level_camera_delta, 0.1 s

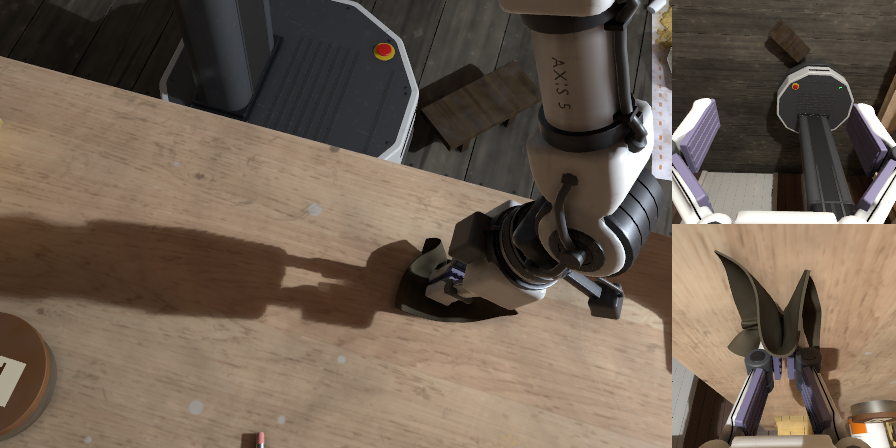R 102 656 247, -36 93 11, -30 0 -95, 2. L 614 308 983, 0 100 0, -30 0 -95, 96. Camera 1558, 0 90 43, 100 0 0

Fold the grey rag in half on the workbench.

R500501500500500500511 L500500500500500500500
